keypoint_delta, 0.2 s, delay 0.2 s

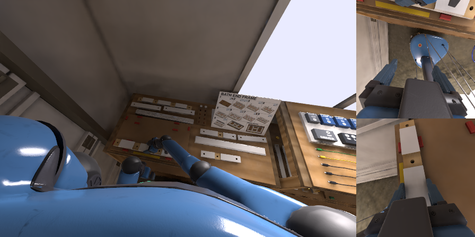R -224 888 317, -67 74 7, 20 8 98, 56. L -185 756 116, 0 100 0, 98 0 -20, 94. Base. Head 12 57. Camera 1744, 0 84 54, 100 0 0

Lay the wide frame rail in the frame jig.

R498505492505507523501495504 L500500501 B500500500
